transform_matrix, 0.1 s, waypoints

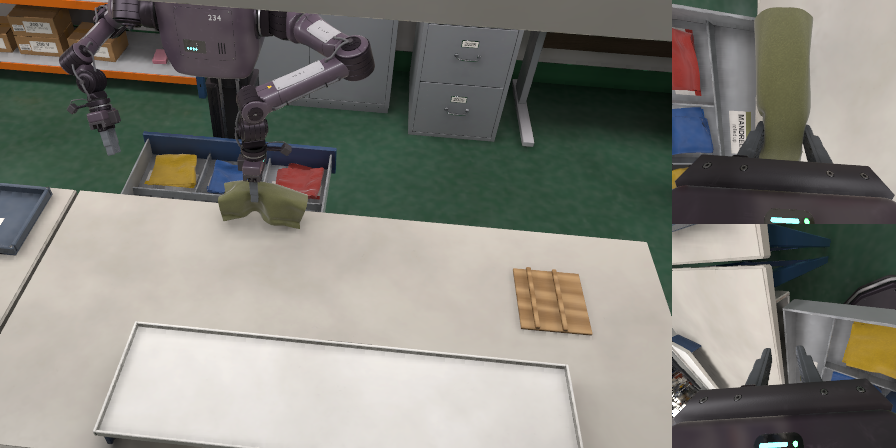R 295 -281 895, 47 29 -83, -87 -1 -50, 35. L 433 182 908, 11 1 -99, 99 1 11, 50. Base. Camera 1709 487 2130, -69 -4 -72, -9 100 3
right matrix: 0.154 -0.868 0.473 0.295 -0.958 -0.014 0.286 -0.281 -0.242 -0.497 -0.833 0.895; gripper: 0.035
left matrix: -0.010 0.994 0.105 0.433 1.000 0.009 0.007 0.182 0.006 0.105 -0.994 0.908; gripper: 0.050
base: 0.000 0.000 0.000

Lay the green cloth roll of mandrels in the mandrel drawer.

right matrix: 0.154 -0.868 0.473 0.295 -0.958 -0.014 0.286 -0.281 -0.242 -0.497 -0.833 0.896
left matrix: -0.017 0.998 0.059 0.408 1.000 0.017 0.009 0.163 0.008 0.059 -0.998 0.909; gripper: 0.041
